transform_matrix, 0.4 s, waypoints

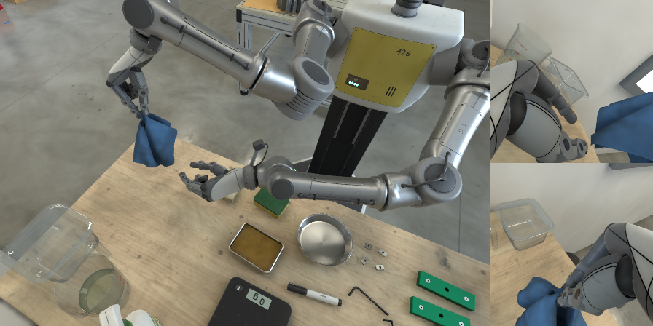R 623 -482 311, 13 23 -96, 55 -82 -12, 0, tips 17 43 136, 18 56 136, 7 49 67, -11 46 60. L 644 -355 174, -13 -97 -20, -99 14 0, 12, tips 15 -30 135, 16 -70 136, 7 -47 80, -11 -43 71. Camera 948 -49 759, -54 -26 -80, -44 90 1
right matrix: 0.823 0.552 0.133 0.623 0.516 -0.825 0.232 -0.482 0.237 -0.122 -0.964 0.311; gripper: 0.000; thumb: 0.017 0.043 0.136; index: 0.018 0.056 0.136; middle: 0.007 0.049 0.067; ring: -0.011 0.046 0.060
left matrix: -0.026 -0.991 -0.134 0.644 -0.199 0.136 -0.970 -0.355 0.980 0.001 -0.201 0.174; gripper: 0.012; thumb: 0.015 -0.030 0.135; index: 0.016 -0.070 0.136; middle: 0.007 -0.047 0.080; ring: -0.011 -0.043 0.071

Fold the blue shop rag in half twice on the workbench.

right matrix: 0.940 0.299 0.163 0.608 0.263 -0.942 0.209 -0.476 0.216 -0.154 -0.964 0.311; thumb: 0.022 0.081 0.117; index: 0.025 0.021 0.117; middle: 0.007 0.048 0.068; ring: -0.011 0.046 0.061
left matrix: -0.018 -0.992 -0.128 0.643 -0.199 0.129 -0.971 -0.356 0.980 0.008 -0.200 0.174; thumb: 0.015 -0.030 0.134; index: 0.016 -0.071 0.136; ring: -0.011 -0.044 0.071
